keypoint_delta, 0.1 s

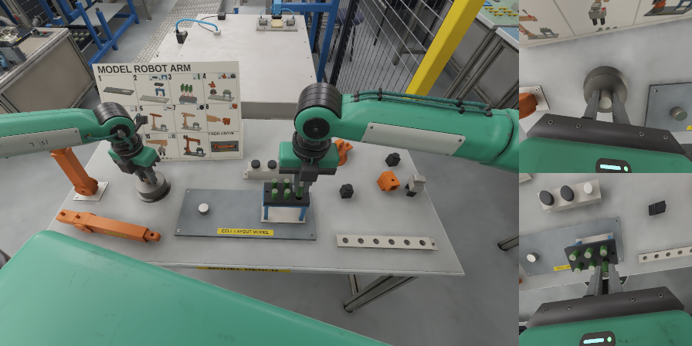R 95 457 317, 0 100 0, 100 0 -3, 13. L -324 568 422, 0 100 0, 96 0 -29, 23. Base. Head 17 52. Camera 623, 0 79 61, 100 0 0

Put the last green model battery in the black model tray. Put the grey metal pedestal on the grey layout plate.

R502507500512501500487501501 L500500500478501507522501493 B500500500 E499500
